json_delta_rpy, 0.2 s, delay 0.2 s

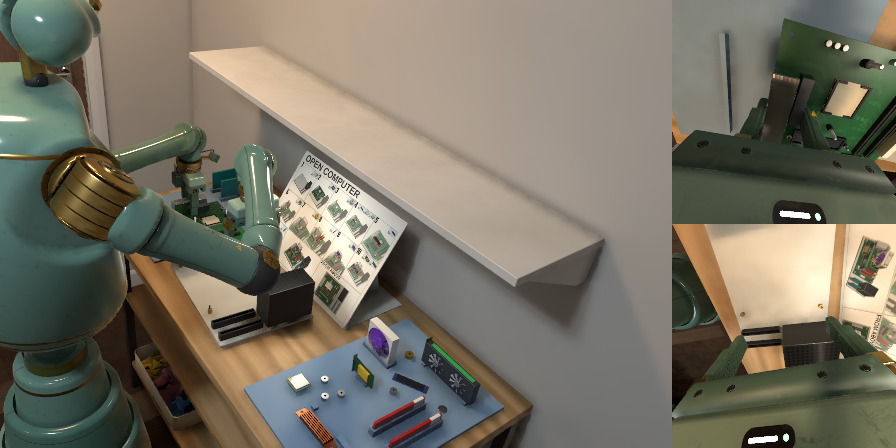R 442 -69 175, 0 0 -100, 100 1 0, 110. L 461 285 81, 0 0 -100, -7 -100 0, 44. Base. Camera -188 -1030 964, 58 62 -53, 78 -62 11

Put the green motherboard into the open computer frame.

{"left": {"position": {"x": 0.9, "y": -28.1, "z": 0.2}, "rotation": {"roll": 0.1, "pitch": -0.3, "yaw": -0.8}, "grip": 0.31}}
